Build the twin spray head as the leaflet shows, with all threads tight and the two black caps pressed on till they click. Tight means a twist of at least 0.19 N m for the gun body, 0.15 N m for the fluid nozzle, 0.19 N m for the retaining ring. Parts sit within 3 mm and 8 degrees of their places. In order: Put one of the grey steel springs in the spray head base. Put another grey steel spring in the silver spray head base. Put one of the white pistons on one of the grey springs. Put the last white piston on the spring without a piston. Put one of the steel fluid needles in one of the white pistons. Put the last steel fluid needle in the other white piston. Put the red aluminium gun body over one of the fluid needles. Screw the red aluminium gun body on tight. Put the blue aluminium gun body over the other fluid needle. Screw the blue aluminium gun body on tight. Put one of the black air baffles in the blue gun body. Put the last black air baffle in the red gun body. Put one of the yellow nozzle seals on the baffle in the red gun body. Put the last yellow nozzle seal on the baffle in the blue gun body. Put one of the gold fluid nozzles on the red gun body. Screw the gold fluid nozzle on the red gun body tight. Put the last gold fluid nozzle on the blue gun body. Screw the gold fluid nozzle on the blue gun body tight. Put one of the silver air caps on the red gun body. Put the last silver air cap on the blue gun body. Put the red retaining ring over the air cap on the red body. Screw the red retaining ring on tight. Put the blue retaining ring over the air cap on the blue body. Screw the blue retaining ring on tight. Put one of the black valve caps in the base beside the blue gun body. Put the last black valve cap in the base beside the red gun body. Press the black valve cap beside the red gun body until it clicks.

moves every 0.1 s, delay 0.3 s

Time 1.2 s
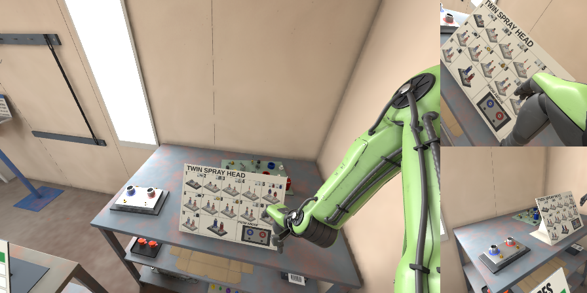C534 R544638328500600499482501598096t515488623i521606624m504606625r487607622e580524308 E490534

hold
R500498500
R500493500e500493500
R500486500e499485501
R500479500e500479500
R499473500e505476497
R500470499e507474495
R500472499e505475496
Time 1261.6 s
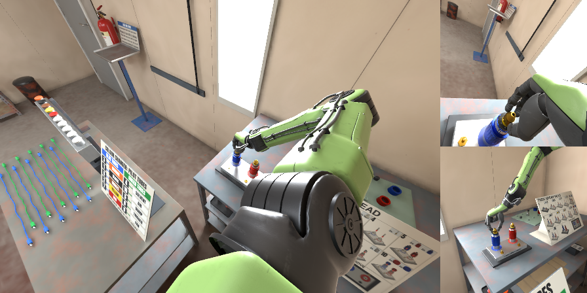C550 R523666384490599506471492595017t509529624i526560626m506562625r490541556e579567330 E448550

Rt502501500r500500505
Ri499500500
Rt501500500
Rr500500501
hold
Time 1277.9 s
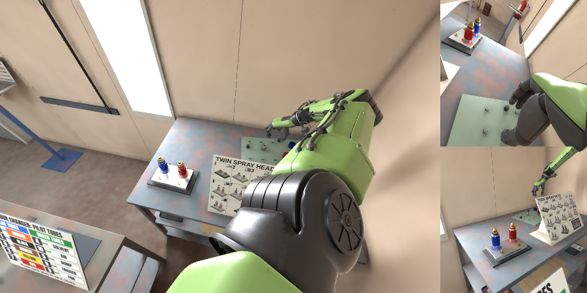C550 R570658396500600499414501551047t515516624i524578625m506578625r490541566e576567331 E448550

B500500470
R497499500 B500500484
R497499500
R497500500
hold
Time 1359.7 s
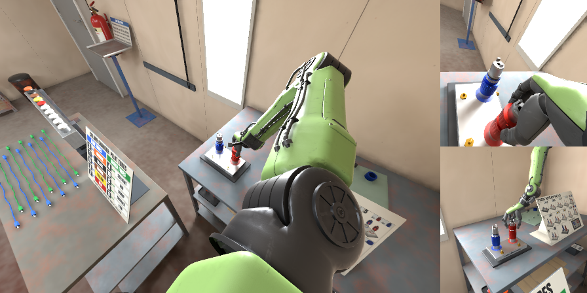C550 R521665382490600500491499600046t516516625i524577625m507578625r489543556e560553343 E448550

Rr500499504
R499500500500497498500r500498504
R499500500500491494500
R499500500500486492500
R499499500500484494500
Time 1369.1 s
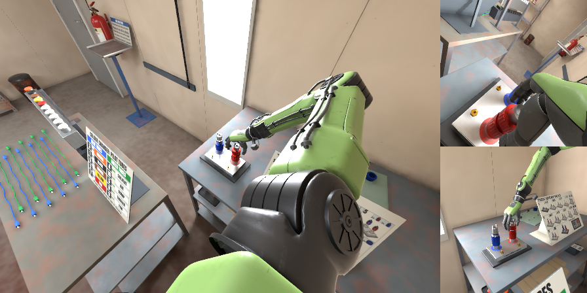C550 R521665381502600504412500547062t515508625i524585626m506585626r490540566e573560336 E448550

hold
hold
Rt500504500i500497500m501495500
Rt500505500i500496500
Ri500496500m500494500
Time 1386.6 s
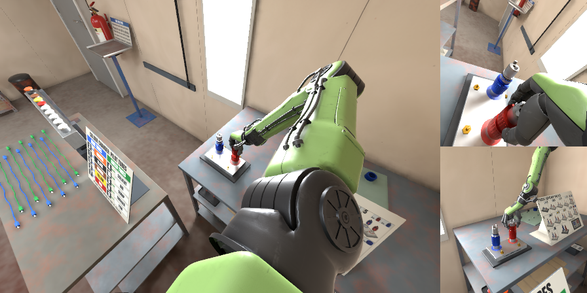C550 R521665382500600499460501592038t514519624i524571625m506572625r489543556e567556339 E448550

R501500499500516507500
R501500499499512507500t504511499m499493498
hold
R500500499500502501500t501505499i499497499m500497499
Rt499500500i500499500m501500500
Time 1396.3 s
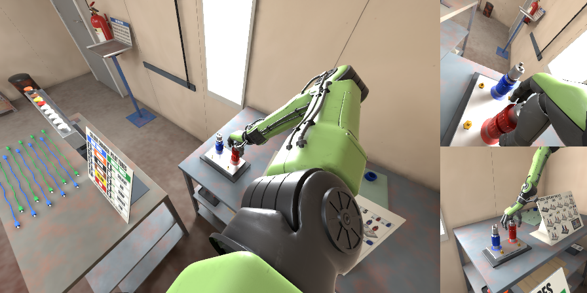C550 R521666382501600500447501585061t515509624i524585625m506585626r490540565e570557338 E448550

R501499500500484501500
R500498499501484500500
R500498499503484499500
R499498499504484498500
R500499498505484498500
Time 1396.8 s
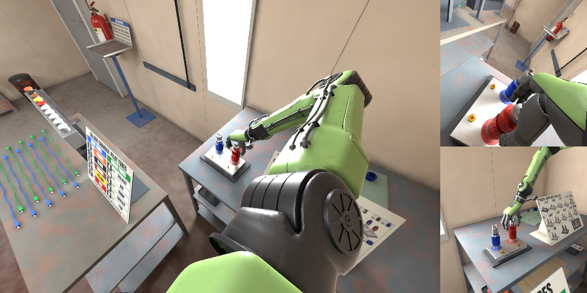C550 R521666382500600499423501564061t515509624i524585625m506585626r490540565e572559336 E448550

R500499498505485498500
R500499499506485498500
R500499499505488498500
hold
R500500499500498499500
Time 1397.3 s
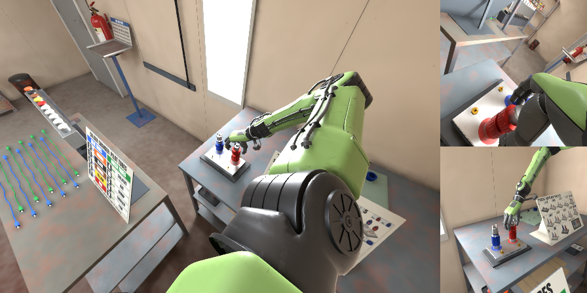C550 R521665381503600507408500540061t515509624i524585625m506585626r490540565e573560336 E448550

hold
R499500500500500500500
Rt500506500i500495500m500495500
hold
Ri500495500m500495500
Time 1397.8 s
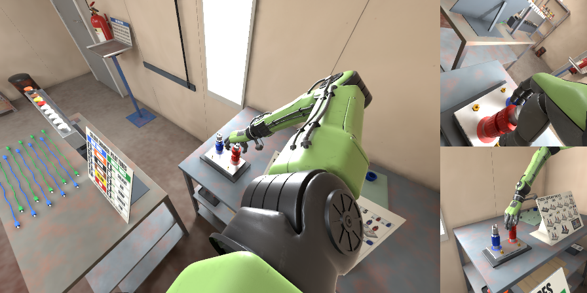C550 R521665381504599510405500532061t515509624i524585625m506585626r490540565e573560336 E448550

Rt500504500i500495500m500495500
Rt500504500i500495500m500495500
R500500500i500495500m500494500
Rt500499500i500495500m500494500
Ri500495500m500495500
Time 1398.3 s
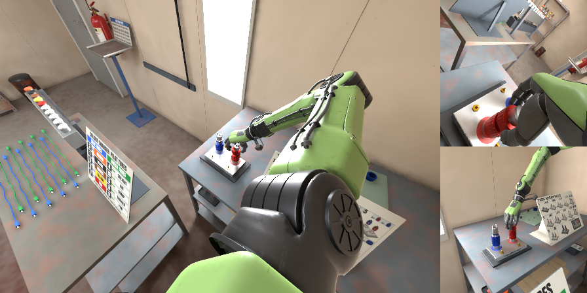C550 R521665381504599511405500532047t515516624i524578625m506578626r490540565e573560336 E448550

Ri500495500m500499500
Ri500494500
Rt500504500i500498500m500497499
Rt500509499i499497499m500495498r500501498
R500500500499503501500t500512499i499495499m500493498r500500497
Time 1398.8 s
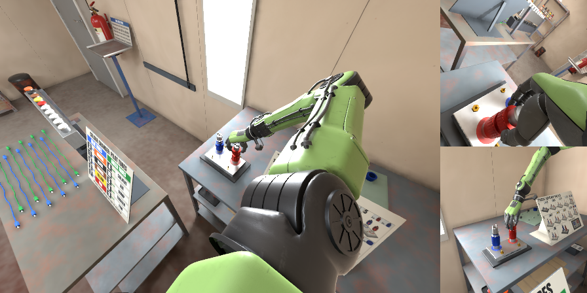C550 R521665381504599511405500532042t515515624i524572626m506573626r490540565e573560336 E448550

R500500501497509502500t500507499i499496499m500495499r500500497
R500501501495514502500r500500497
R501501501494516502500t501507499r500500497
R501502502494516502500r500500497
R501502501495516502500t502508499r500501497
R501502501496517502500t502509499i499495499m500494498r500501497
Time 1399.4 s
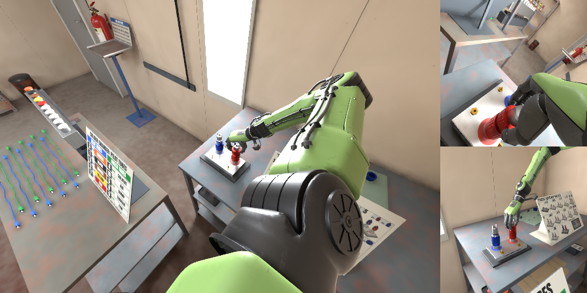C550 R520665382502600505411500545039t514517624i524571626m506572626r490540561e573560336 E448550

R501503500497516501500t502511499
R501503500499516499500r500501498
R500503499502516498500
R500502499502516498500r500501499
R501501499501516499500
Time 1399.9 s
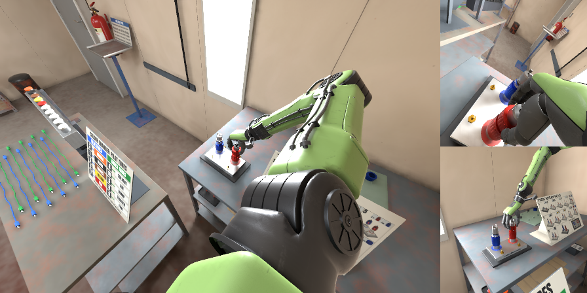C550 R520665382500600498427501569038t515517624i524570625m506571625r490541557e572559337 E448550

R501500500500516500500
R501500499499516501500
R502500499499516501500
R501500499499516501500
R501500499500516501500
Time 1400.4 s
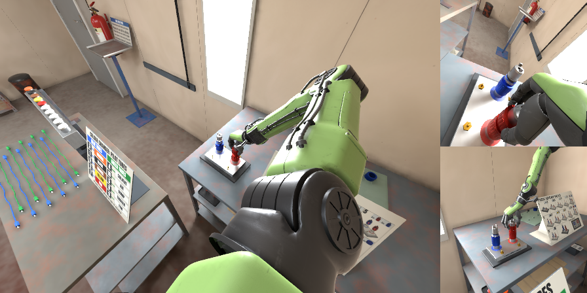C550 R521665382501600500450501586038t515517624i524570625m506572625r490543556e570557338 E448550

R501501499500516502500
R501501499500516504500t500508499i500495499r500501500
R501500499500516507500t500510499
R502500499500513507500t500510498
hold
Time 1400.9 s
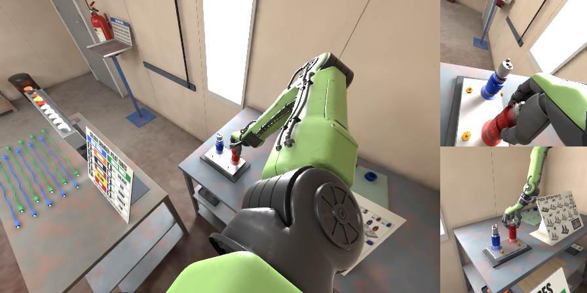C550 R521665382497600499476500597038t516518624i524571625m506572625r490543556e562553343 E448550

Rt500505499i499497499m500496499
R500500499t499500500i499500500m500499500
Rt500498500i500501500m500501500
Rt500497500i500502500m500503500
Rt500496500i500503500m500504500
Rt500493500i500510500m500508500r500499502
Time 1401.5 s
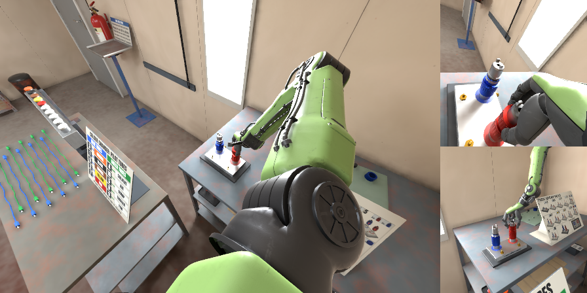C550 R521665382490600500491499600040t515517624i524572626m507573625r490543556e560553344 E448550

R499500500500500500500t500493500i499514499m500509500r500499505
Ri499509500r500499505
R500500500t500498500r500499505
Ri500499500r500499505
R500500500500497498500r500498504
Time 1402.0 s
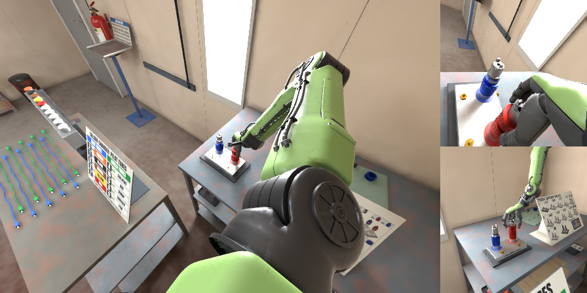C550 R521665382490600500491499600059t515510624i524585625m507583625r490542559e560553344 E448550

R498500500500491494500r500499503
R498500500500486492500
R499500500500484494500
R500499500499484497500
R500499499500484499500
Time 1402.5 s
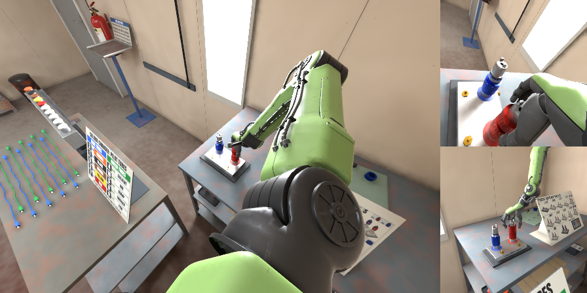C550 R521665382495600499482500598061t515508624i524585625m507585625r490540566e558552344 E448550

R500500499500484500500
R500501499501484499500
R499501499501484499500
R499501500501484499500
R500501500499484500500
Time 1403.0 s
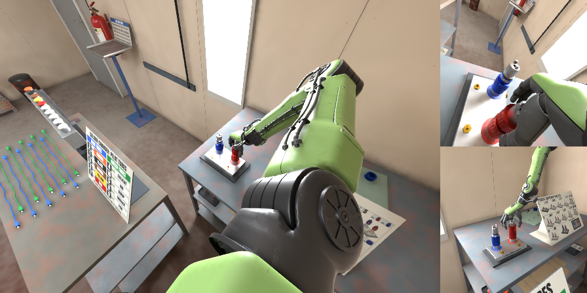C550 R521665382500600499458501591061t515508624i524585625m507585625r490540566e567555340 E448550

R501501500498484502500
R501499500498484502500
R500498500500484501500
R500498499502484500500
R500498499503485499500
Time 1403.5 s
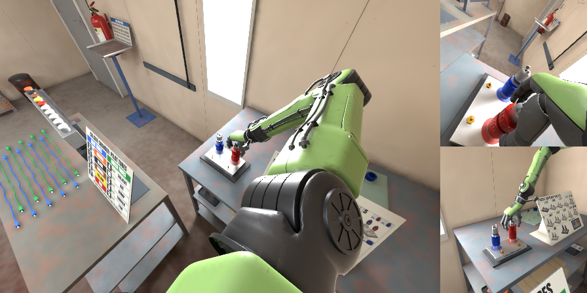C550 R521666382501600498433502575061t515508624i524585625m507585625r490540566e572559337 E448550

R499498498504485498500
R499498498505484498500
R499499498505484498500
R500499499506484498500
R500499499505488498500
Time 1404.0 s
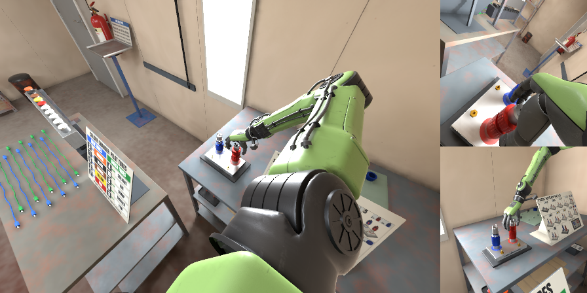C550 R521665381502600503414500550061t515508624i524585625m507585625r490540566e573560336 E448550

hold
hold
R500500500500500500500
hold
hold
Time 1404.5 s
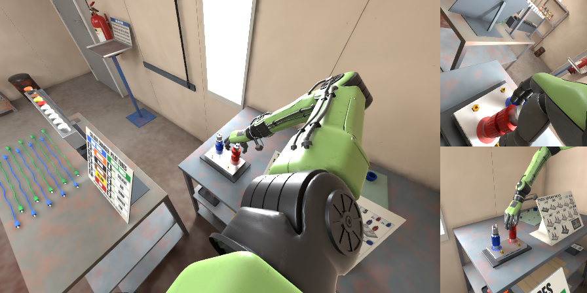C550 R521665381503599511405500532061t515508624i524585625m507585625r490540566e573560336 E448550

Rt500506500i500495500m500495500
hold
Ri500495500m500495500
Rt500504500i500495500m500495500
Rt500504500i500495500m500495500
Rt500504500i500495500m500495500
Rt500504500i500495500m500495500
Rt500504500i500495500m500495500
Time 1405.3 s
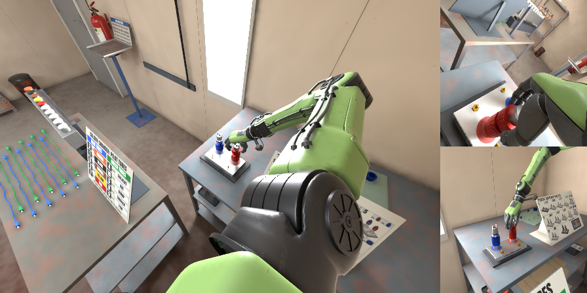C550 R521665381503599511405500533049t515514624i524578625m507579625r490540566e573560336 E448550

Rt500499500i500495500m499500500
Rt500503500i500499500m500498500
Rt501509499i500498500m500497499r500500498
Rt501511498i499497499m500495498r500500497
Rt500508499i499497499m500497499
Rt500509499i499495499m500494499r500500497
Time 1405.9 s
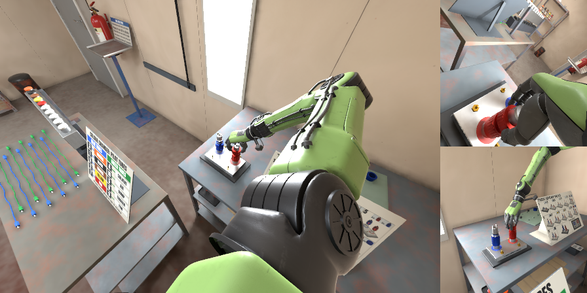C550 R521665381503599511405500533041t515517625i524572626m506573626r490540566e573560336 E448550

R499500500499503500500r500500497
R499500500496509501500
R500500501494514502500t501510498r500500497
R500501501494516503500
R500501501495516502500t502511498r500501497
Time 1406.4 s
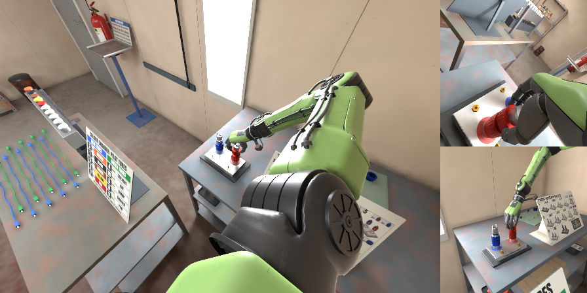C550 R521665381503599510406500535039t514518624i523572625m507573626r490540561e573560336 E448550

R500501501496516502500
R500502501496516502500t502513498i500495499m500494498r500501498
R501502501497516501500r500501499
R500503500499516499500
R500502500501516498500r499501499
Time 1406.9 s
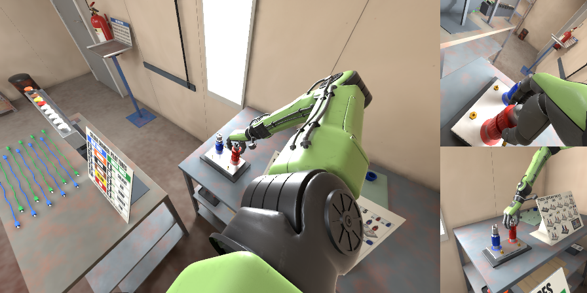C550 R520665382501600500420501560038t514518624i523572625m507573625r490541557e572560337 E448550

R500502500502516498500
R500501500502516499500
R501500500500516500500
R501500500499516502500
R501500499499516501500t503513498m499494499
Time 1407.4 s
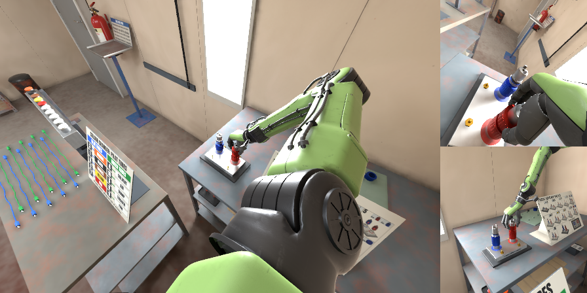C550 R520665382501600500440501580038t514518624i524571625m507572625r489543556e571558338 E448550

R501500499500516500500
R500500499500516500500
R500501499500516502500
R501501499500516505500
R502500499500516507500
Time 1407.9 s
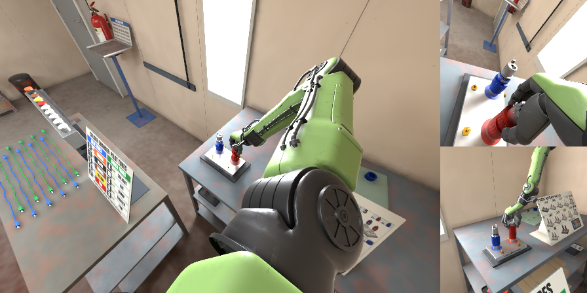C550 R521665382500600499465501594038t515519624i524572625m506573625r489543556e565555341 E448550

R502500499499513507500
hold
Rt501506499i499497499m500496499
Rt499500500i500499500m500499500
Rt500498500i500501500m500501500
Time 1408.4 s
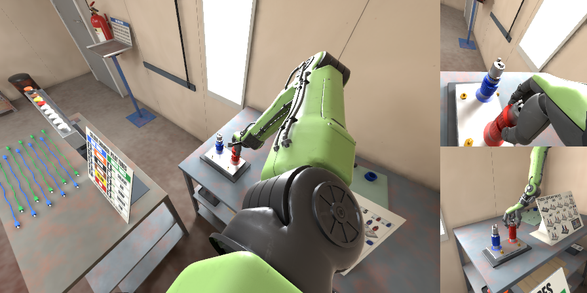C550 R521665382490600500491499600038t515519624i524572625m506573625r489543556e560553344 E448550

Rt500497500i500502500m500503500
Rt500496500i500504500m500504500
Rt500493500i500509500m500508500r500499502
Rt500492500i500510500m500508500r501498506
Rr501497507
Ri499503500r500499506
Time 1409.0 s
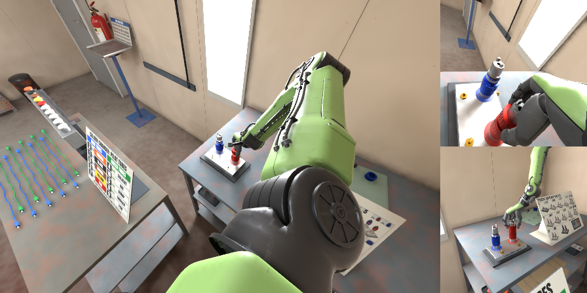C550 R521665382490600500491500600046t515515624i524576625m506578625r489543556e560553344 E448550

Rr500500504
R499500500500497498500r500500503
R499500500501491494500
R499500500501486493500
R499500500500484494500
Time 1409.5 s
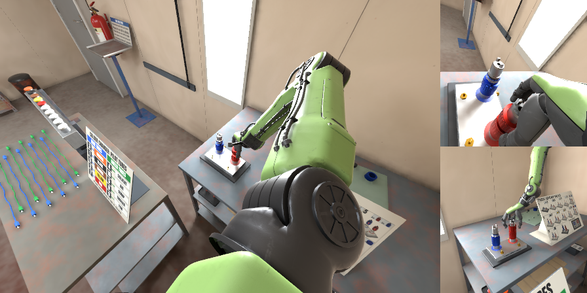C550 R521665382490600500490500600061t515509624i523585625m506585625r490540564e560553344 E448550

R500500500499484496500
R500500500500484499500
R499500500500484500500
R499500499501484499500
R499500499501484499500
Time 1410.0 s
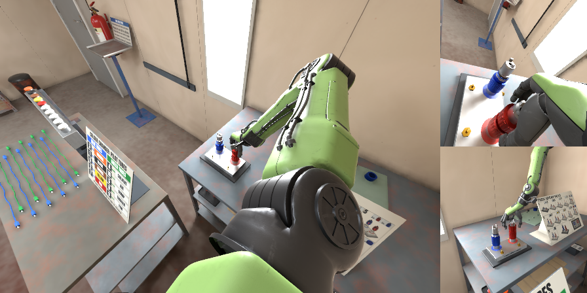C550 R521665382500600499466501594061t515508624i523585625m506585625r490540566e562553343 E448550

R500501500500484499500
R500501500499484500500
R501501500498484502500
R501499500498484502500
R500498500500484501500
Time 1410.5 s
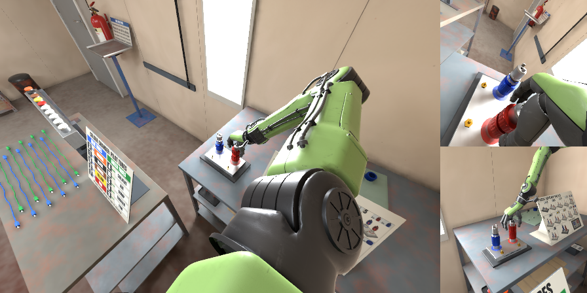C550 R521666382502600499440502580061t515508624i523585625m506585625r490540566e571558338 E448550

R499498499502484500500
R499498499503485499500
R500498499504485498500
R500498499505484498500
R500499498505484498500
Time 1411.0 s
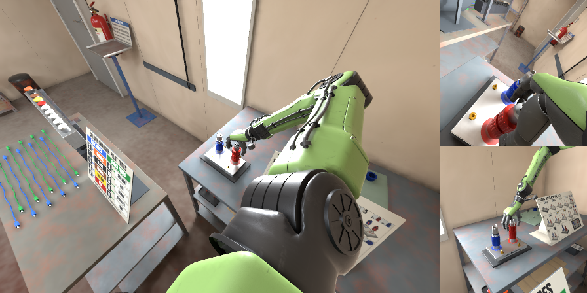C550 R521665382501600500420501559061t515508624i523585625m506585625r490540566e573560336 E448550

R500499498506484498500
R500499499505488498500
hold
hold
R499500500500500500500
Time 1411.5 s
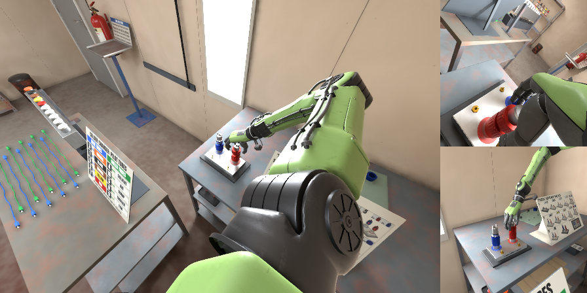C550 R521665381503599510406500535061t515508624i523585625m506585625r490540566e573560336 E448550

hold
Rt500506500i500495500m500495500
hold
R500500500t500506500m500495500
Rt500504500i500495500m500495500
Rt500504500i500495500m500495500
Rt500504500i500495500m500495500
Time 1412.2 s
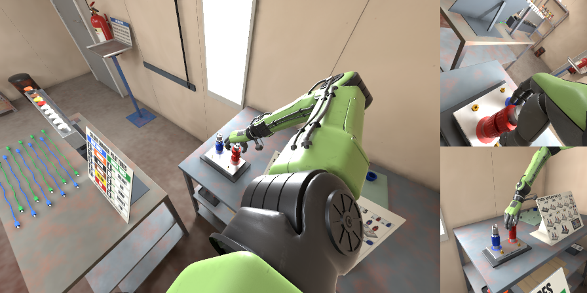C550 R521665381503599511405500532054t515512624i523582626m506581625r490540566e573560336 E448550

Rt500504500i500495500m500495500
Rt500499500i500495500m500495500
Ri500495500m500499500
Rt500501500i500499500m500499499
Rt500507500i500498500m500497499r500500499
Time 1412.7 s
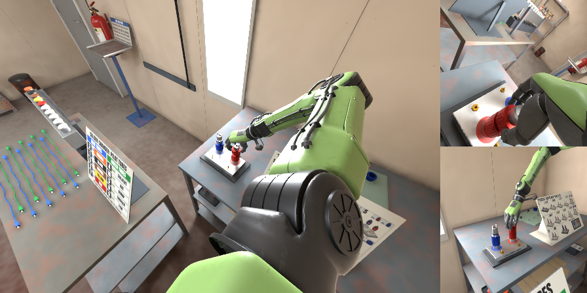C550 R521665382503599511405500532042t515517624i523575626m506574626r490540566e573560336 E448550

Rt500511499i500496499m500495499r500500497
Rt500512498i500494498m500494498
Rr500500497
Rt500512498i499493499m500492498r500500497
hold
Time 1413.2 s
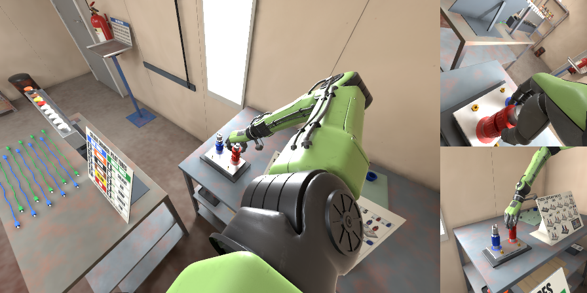C550 R521665382503599511405500532039t515518624i524572626m506573625r490540564e573560336 E448550

R500500500499503500500r500500497
R500500500496509501500
R500501501494514502500t501512498r500501497
R500501501494516503500
R500501501495516503500
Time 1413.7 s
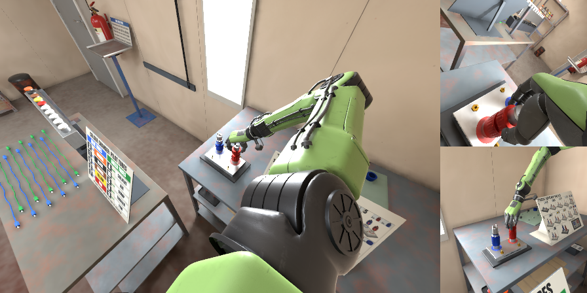C550 R521665382504599510406500534038t515519624i524572626m506572625r490540560e573560336 E448550

R501502500496516502500t503513498r500501499
R501503500496516501500
R501503500497516501500
R501504499499516500500r500501499
R500503498501517498500
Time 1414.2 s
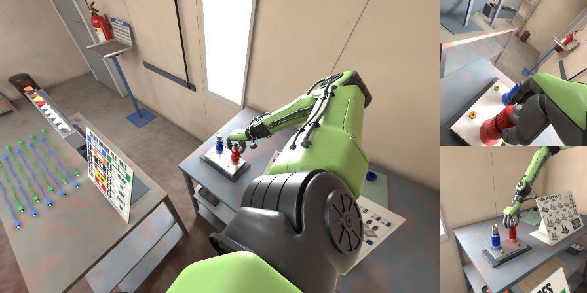C550 R520665382501600500418500557038t514518624i524571625m506572625r490541557e572560337 E448550

R501503498502517498500
R501502499501516499500
R501501499500516501500
R501500499499516501500
R501500499499516501500
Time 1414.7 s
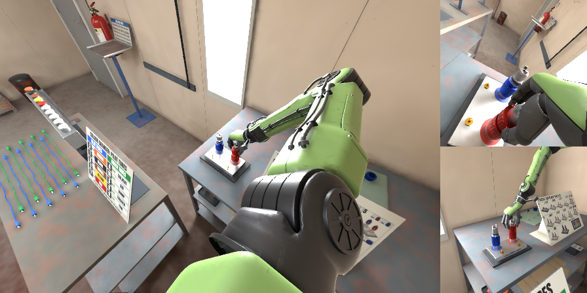C550 R521665382501600500438501579038t515518624i523571625m506572625r490543556e571559338 E448550

R500500499499516500500
R500501498499516501500
R500501498500516502500
R501501498500516504500
R501500498500516507500
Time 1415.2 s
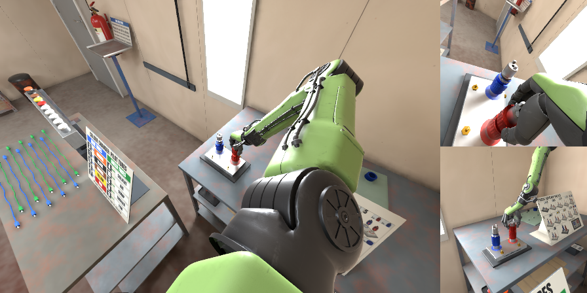C550 R521665382500600499463501593038t515518624i524571626m506572625r490543556e565555341 E448550

R501500498499513507500
hold
Rt501506499i500497499m500496499
Rt499500500i500499500m500499500
Rt500498500i500501500m500501500
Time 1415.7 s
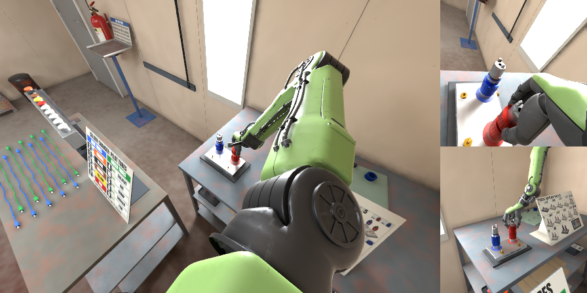C550 R521665382491600500489499599038t515519624i524571626m506572625r490543556e559552344 E448550

R500500499t500497500i500502500m500502500
Rt500496500i500504500m500503500
Rt500493500i500510500m500508500r500499502
Rt500493500i500511500m500510500r500499505
Rr500499505
Ri500503500m500503500r500499506
